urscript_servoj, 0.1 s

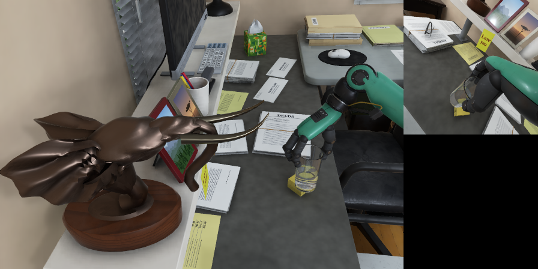R joints -55 -16 130 30 -91 -49, 173 333 182, 0 0 -100, -36 93 0, 65, tips 21 13 153, 30 98 154, 6 99 154. Camera -570 486 844, 77 18 -61, 16 -98 -8
servoj([-0.9581, -0.2836, 2.2683, 0.5245, -1.5867, -0.8623])
rq_move(116)
set_thumb([0.021, 0.013, 0.153])
set_index([0.030, 0.098, 0.154])
set_middle([0.006, 0.099, 0.154])

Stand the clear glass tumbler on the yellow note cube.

servoj([-0.9172, -0.2583, 2.2472, 0.5295, -1.5975, -0.8813])
rq_move(147)
set_thumb([0.022, 0.031, 0.151])
set_index([0.030, 0.086, 0.153])
set_middle([0.006, 0.093, 0.153])
